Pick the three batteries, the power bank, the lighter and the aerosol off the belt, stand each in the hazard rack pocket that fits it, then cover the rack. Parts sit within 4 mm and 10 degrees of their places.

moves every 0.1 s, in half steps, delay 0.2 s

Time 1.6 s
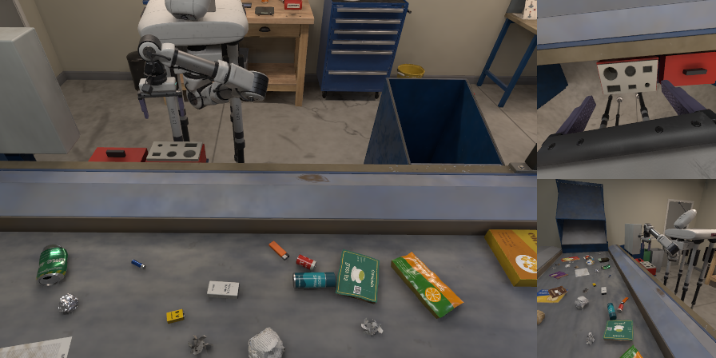C541 R414653507500600500401500485110e492635530

hold
R500496500
R500484500e500484500
R500466500e500466500
R500450500e500452500
R500442500e498448500
R500444500e498450500
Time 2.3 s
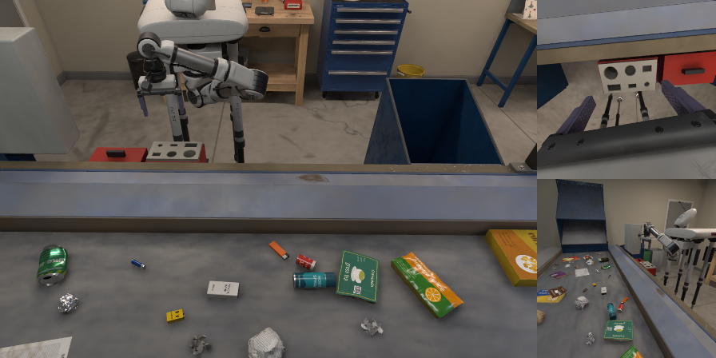C541 R414649507500600500401500485110e491630530

R500452500e500454500
R500458500e500456500
R500458500e500456500
R500456500e500456500
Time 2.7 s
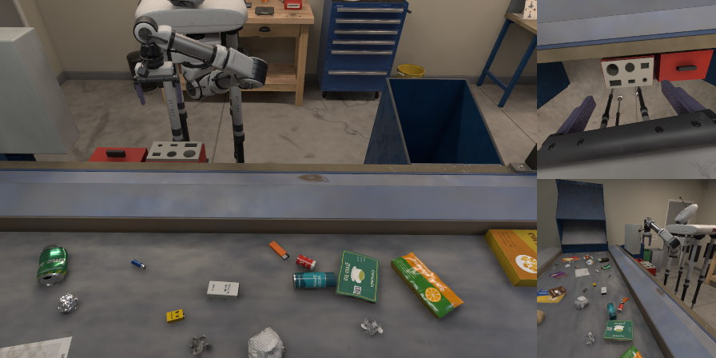C541 R414638507500600500401500485110e491620530

R500458500e500456500
R500468500e504462499
R500484500e504478499
hold
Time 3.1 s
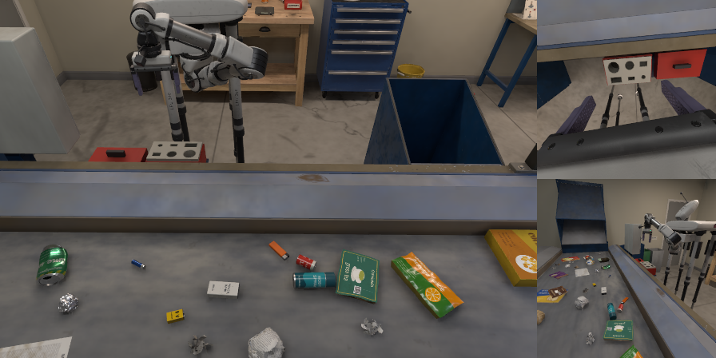C541 R414629507500600500401500485110e491611530

hold
hold
hold
hold
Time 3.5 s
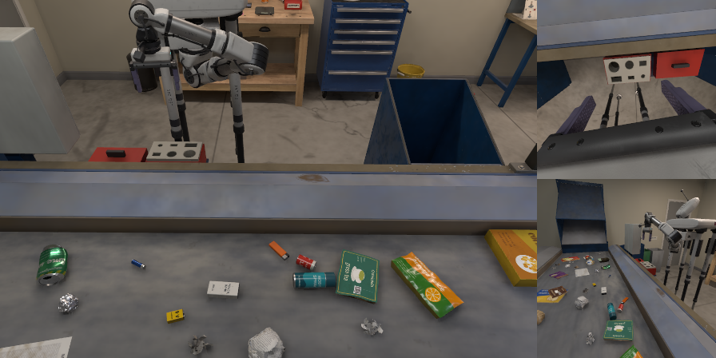C541 R414628507500600500401500485110e492611530

hold
B501503499
B502507499
B504512498
B505515497
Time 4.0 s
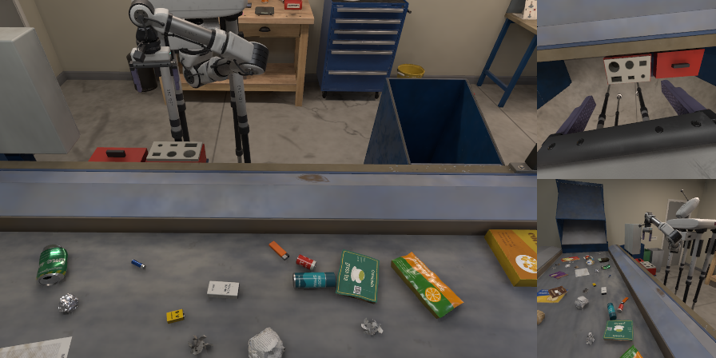C541 R415628507500600500401500485110e493610530

B506519496
B507523496
B508527495
B509530494
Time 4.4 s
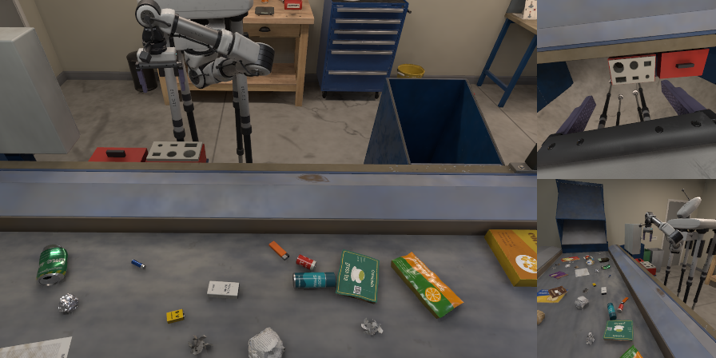C541 R420628506500600500401500486110e497610529

B510533493
B512536493
B513538493
B513541492
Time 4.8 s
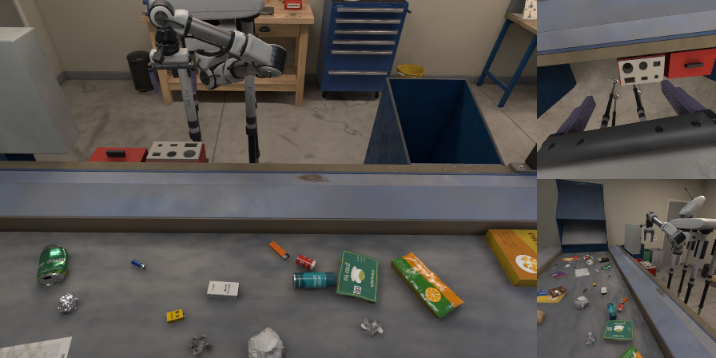C541 R432628504500600500401500488110e510610525

B513543492
B514545491
B515546491
B515547491
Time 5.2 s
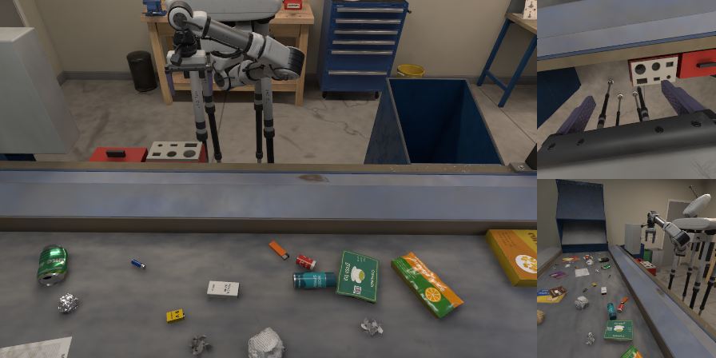C541 R446628501500600500400500490110e525610520

B515548491
B516549491
B516549490
B516548490
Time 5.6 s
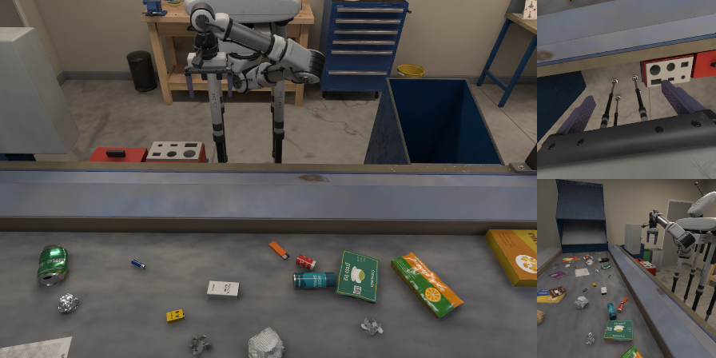C541 R462628497500600500400500493110e541610514

B515547490
B515547491
B514546492
B514544492
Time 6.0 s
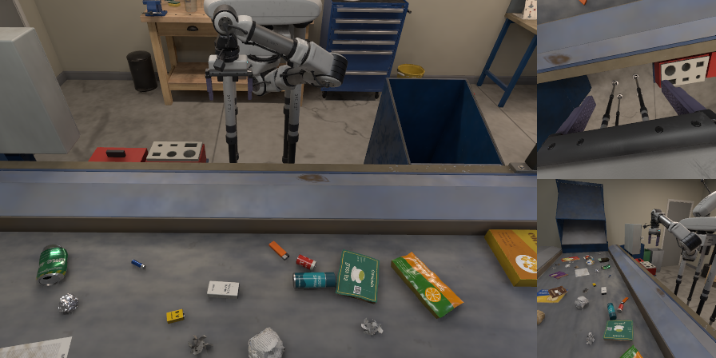C541 R478628493500600500400500496110e558610508

B513541492
B512539492
B511536493
B511534493
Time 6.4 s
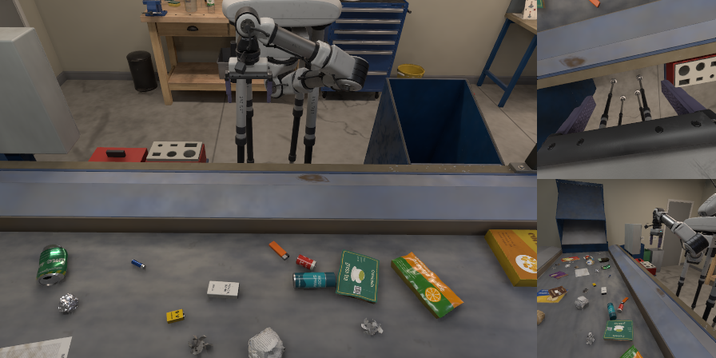C541 R491628489500600500400500497110e569610503

B510531494
B509528495
B507524496
B506520496
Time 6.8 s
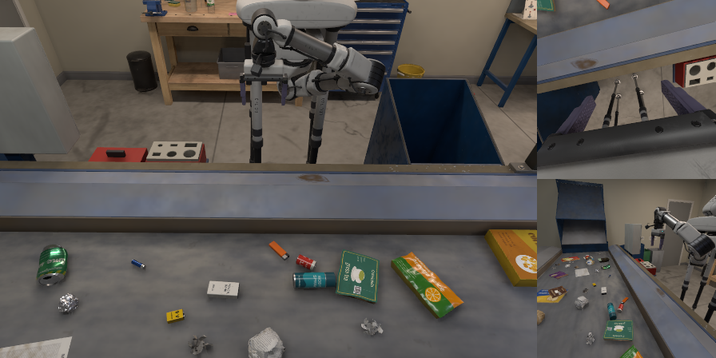C541 R502628486500600500400500499110e580610498

B505516496
B504512497
B503508498
B502504500
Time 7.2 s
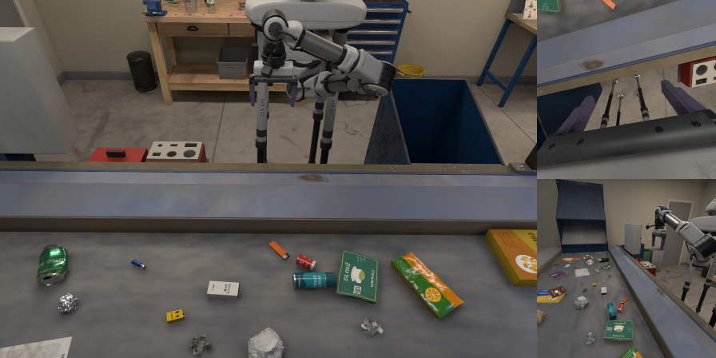C541 R508628483500600500400500500110e588611494

hold
hold
hold
hold
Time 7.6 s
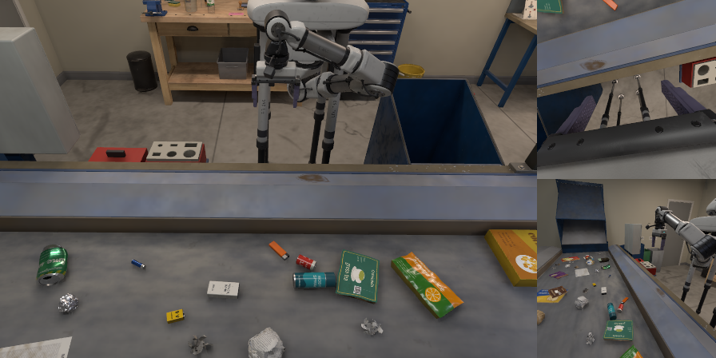C541 R509628483500600500400500500110e589611494

hold
R502486495502494499500
R508476486503488501500
R521478464504480500500
R535496440506474500460e516496515
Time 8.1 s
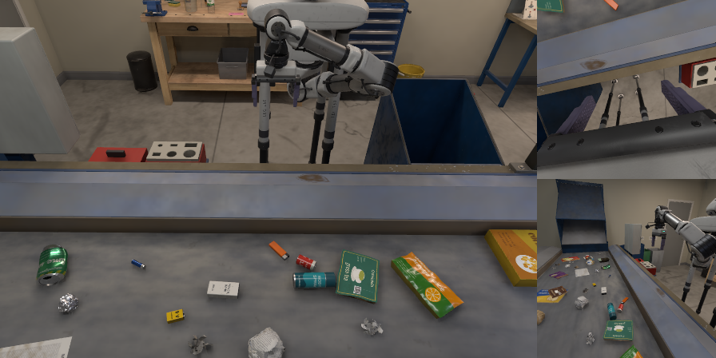C541 R510626482500600501400500497110e589609494

R541522421509468501460e526488529
R542544414507464502460e527496526
R545556415507460502500e524516512
R547560414508460503460e521532499
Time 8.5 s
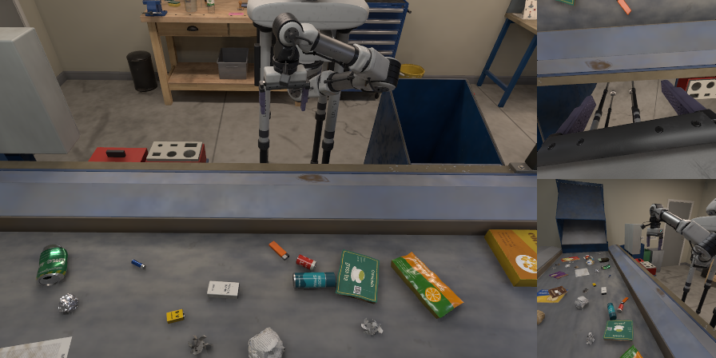C541 R517629468499600506403500476102e593608499

R548564411508460503473e517536494
R547568410508460503500e514538491
R544570413506460504500e508536488
R540570414507460506500
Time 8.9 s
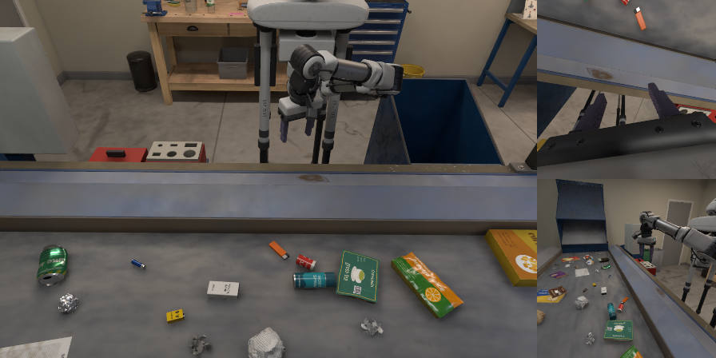C541 R525640453495599511411500454070e596613498

R538570419507460506500
R534570421505460507500
R537570422505462507500
R539570423505462507500
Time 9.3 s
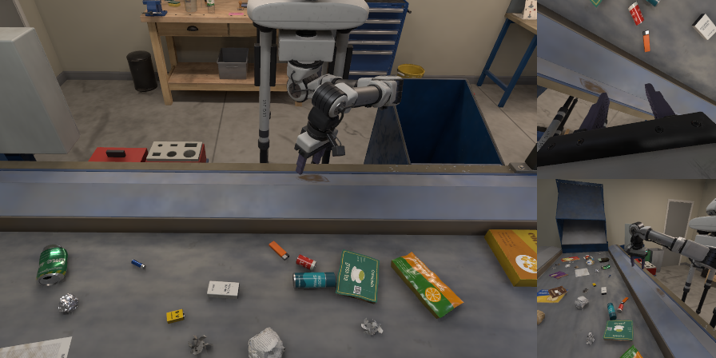C541 R534654436487598514428500431060e597620495

R541574422505460507500
R539576421503460507500
R536580420503460507500
R532582420501460508500
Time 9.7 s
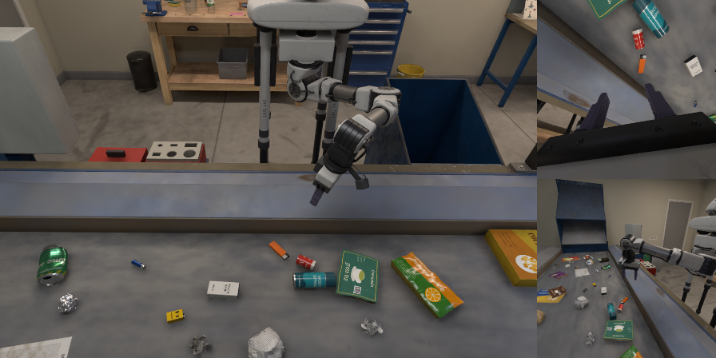C541 R543670419478597513452501412060e596631491

R531584424502460510500
R530582427502460510500
R523578431501462508500
R515574437500466506500
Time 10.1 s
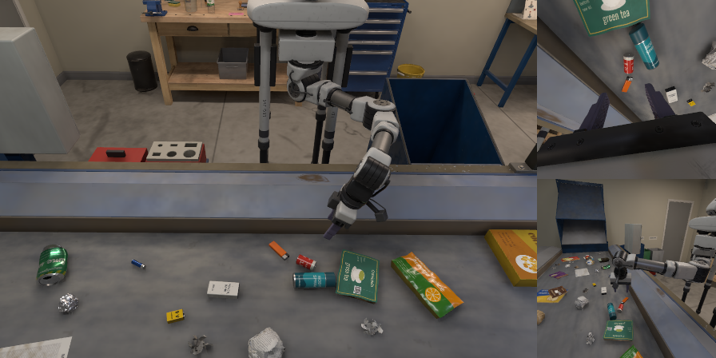C541 R550686404469595508478501403060e592641486

R511568449498470507500
R507558463498476505500
R503544480498482505500
R496532491499490503500
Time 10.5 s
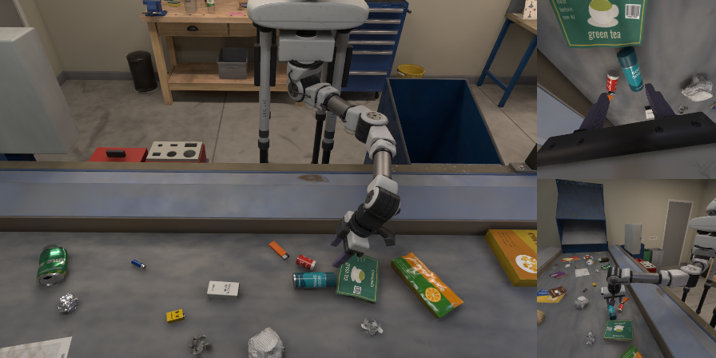C541 R553700394464593501499500400060e587648483

R499518496
R499506498500498500500
hold
hold
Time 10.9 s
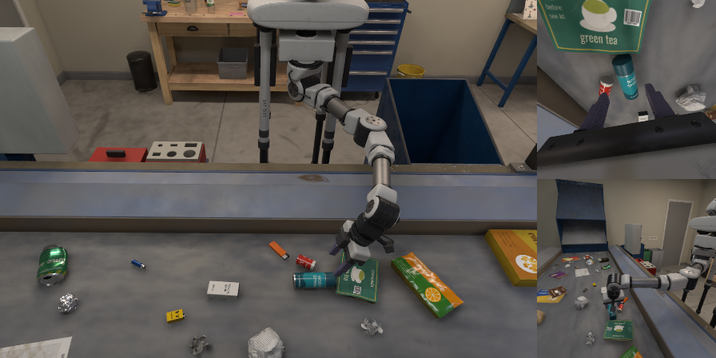C541 R552704392463593499503500400060e587651483

hold
R497520499
R497540499
R496560501500502500500
R497564503
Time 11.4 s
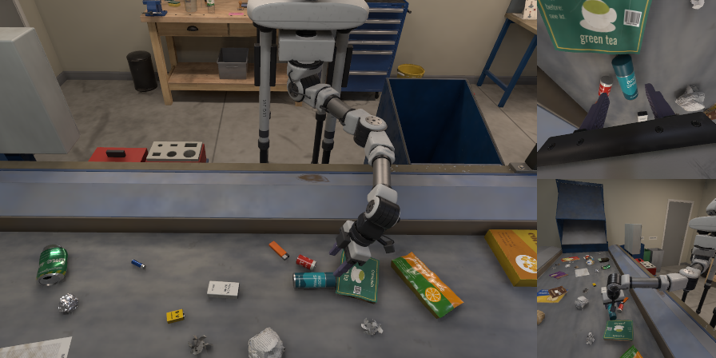C541 R552706392462593499504500400060e587653482

R494568502
R494564500
R494554500
R494540500
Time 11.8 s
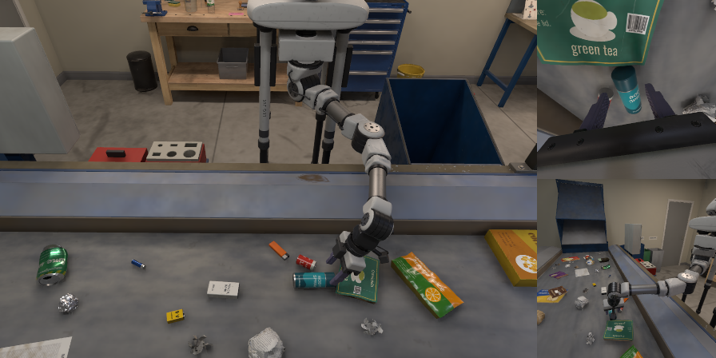C541 R552717393462593499503500400060e586658482

R496524500
R497514499
hold
hold
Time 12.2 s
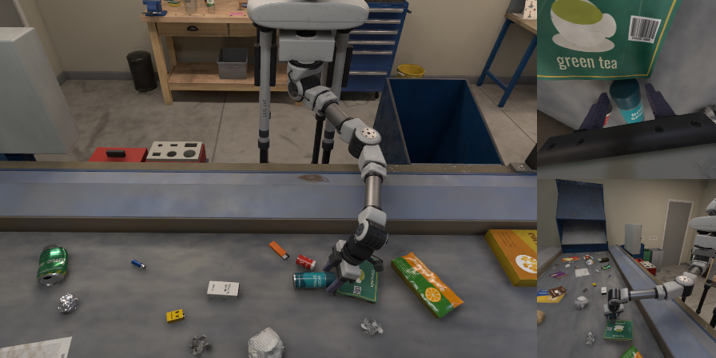C541 R550726393462593499503500400060e585662482

hold
R500500500500500500460
R500500500500500500460
R500500500500500500460
hold
R500500500500500500460
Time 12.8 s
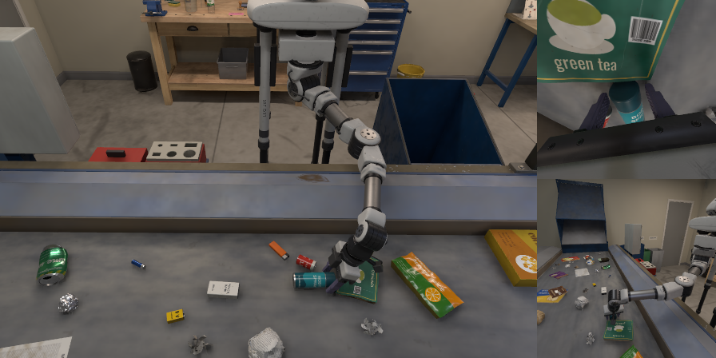C541 R550727392462593499503500400057e585662482

R500500500500500500490
R500494500500500500490
R498484501500500500490
R500466500
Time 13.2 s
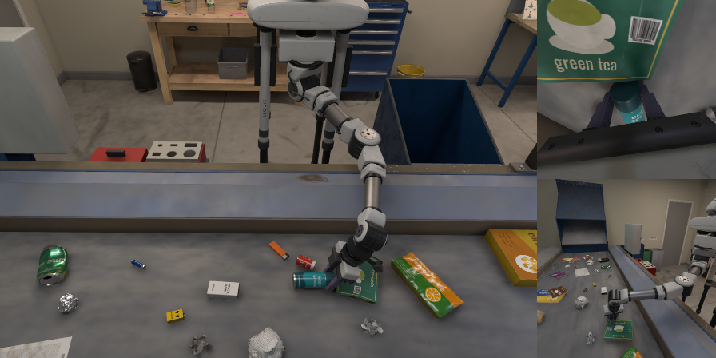C541 R550727392462593499503500400044e585662482

R503448501
R503444501
R500452500
R500470500
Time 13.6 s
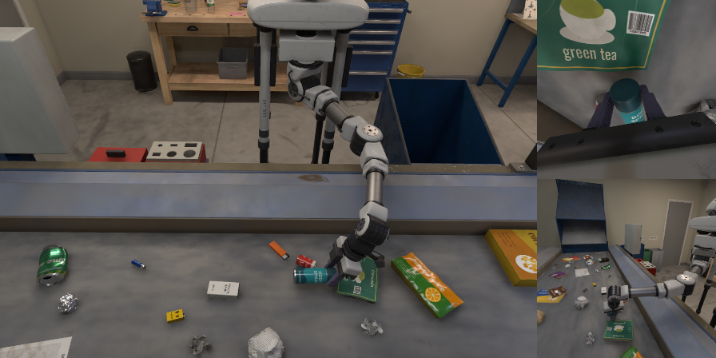C541 R551718393462593499503500400044e586658483

hold
R500498500
hold
hold
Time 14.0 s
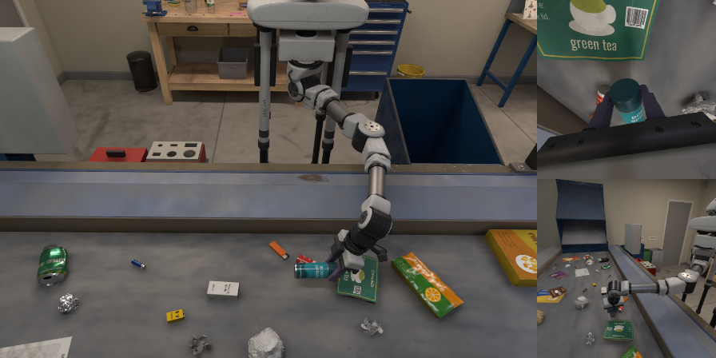C541 R551714393462593499503500400044e587656482

R497488503499504496500
R495474508499510492500
R486456518499516487500
R476444528501522485500
R464438541499526481500
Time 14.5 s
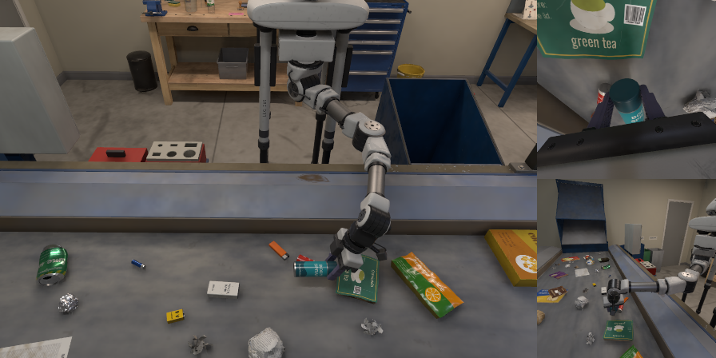C541 R550712393465594499500499400044e587654482

R457438550498530477500
R451440557495532476500
R447440557495534476500
R444442560494534479500
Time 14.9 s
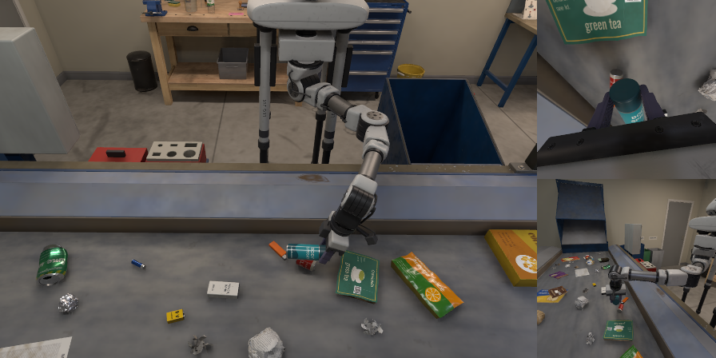C541 R544701401477597503483499401044e588645483

R442446561494532479500
R445454564492532478500
R443456564490532478500
R439458564488532479500
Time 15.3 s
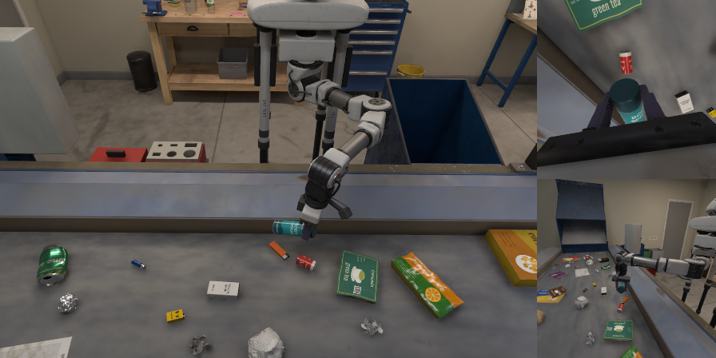C541 R531688414496600501459500409044e588632485

R436456563488532481500
R434458563487532482500
R433460562485532482500
R432462564485532482500
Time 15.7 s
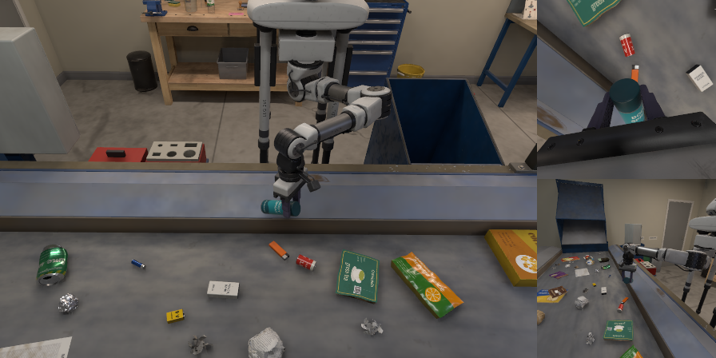C541 R521681425509599493441500419044e586625486

R432464564485532484500
R434466563484532485500e466472494
R432466564482532486500e463488486
R429470567480534486500e458486486
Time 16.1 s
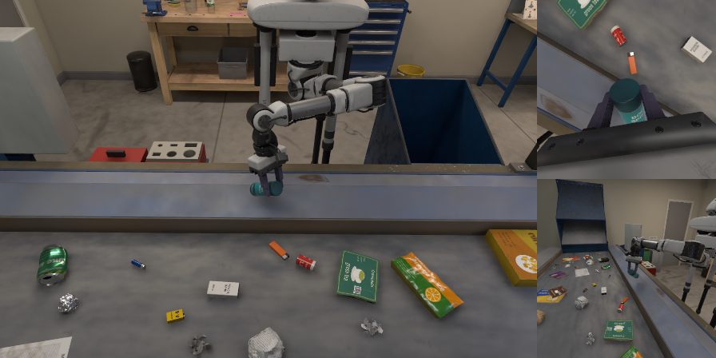C541 R506672439518596478423500436044e578614485

R427472568479534489500
R427476568479532489500
R427478566479532491500e438496478
R429480566479532491500e438502477
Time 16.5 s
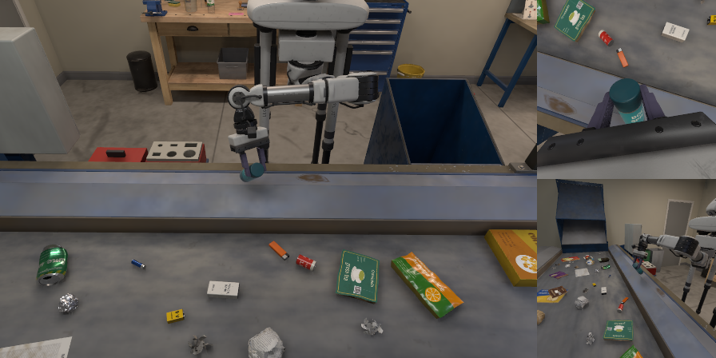C541 R492666453519589459410499456044e569609483

R430482563478532493500e435490486
R428482564476532494500e428470497
R422484566477532496500e421470500
R422486566477532496500e416478500
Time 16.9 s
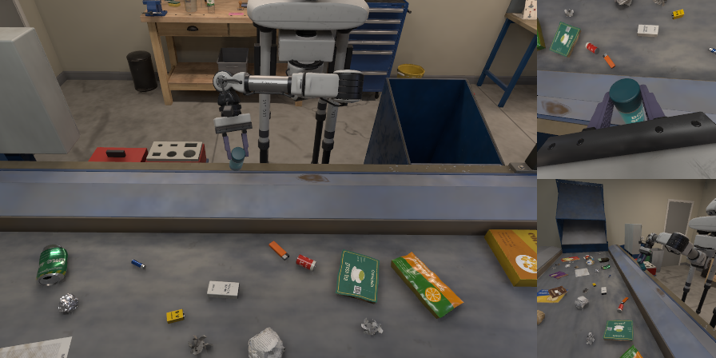C541 R477662465514581443403500476044e555607480

R422488566476532498500e414502492
R421490568477534500500e410510493
R418496572477534502500e405500504
R415502570475532503500e401486516
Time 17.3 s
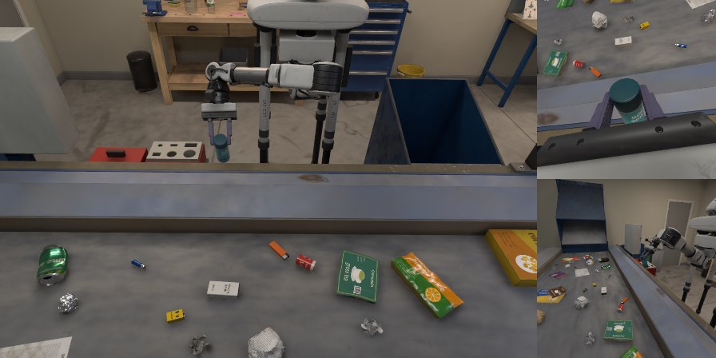C541 R462659479501570428400500499044e538606479

R415506570475532503500e402486522
R417510570476534505500
R419516569477534507500e406514518
R427522566479532508500e411534512
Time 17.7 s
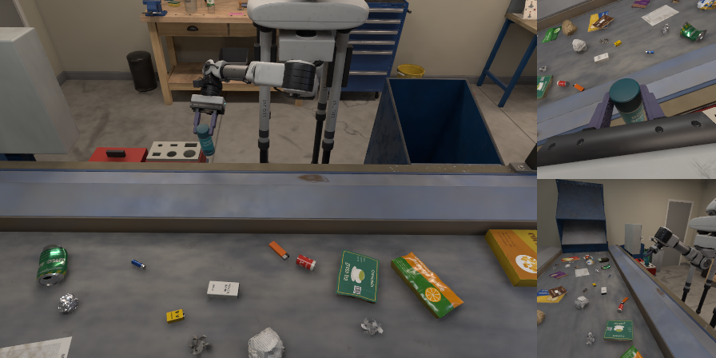C541 R445660493483557419402500521044e518603483

R435526561481528507500e420534513
R448530550484524508500
R461532538488520507500
R476528522491514505500
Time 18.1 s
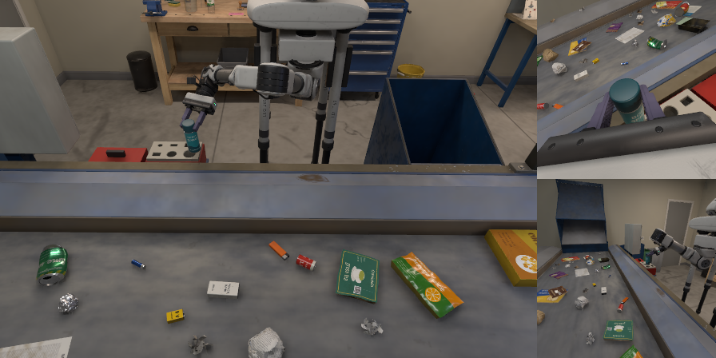C541 R432664504465545418408500539044e505608485

R488520509494510502500
R497512503
hold
hold
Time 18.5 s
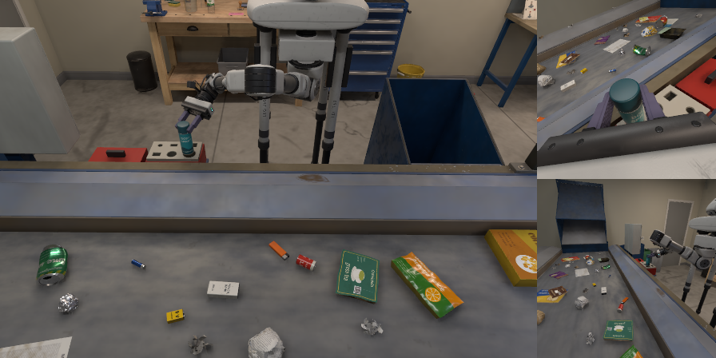C541 R426669510455537419413500549044e498610488

hold
R504504500
R507510502501502502500
R506516500
R504520499
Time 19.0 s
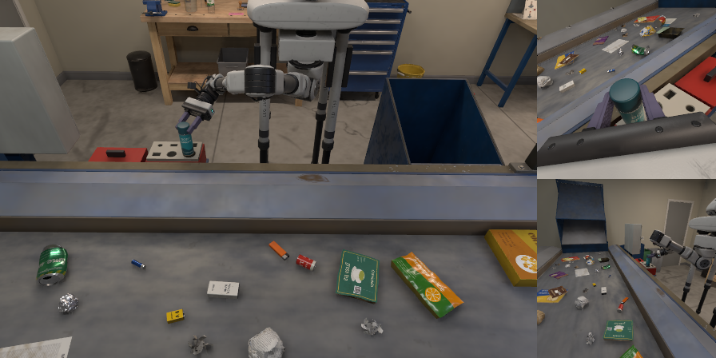C541 R427670510454537419413500549044e498611488

R500530500
R500544500
R498556501
R499560503
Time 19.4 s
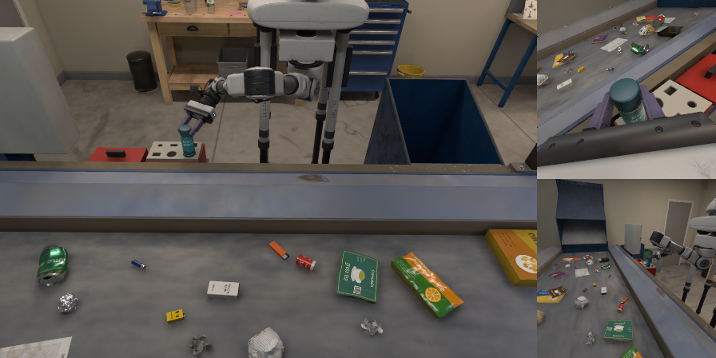C541 R427675510453537420413499550044e496614487

R499562503
R501558502
R500550500e479522506
R502540499e480502514
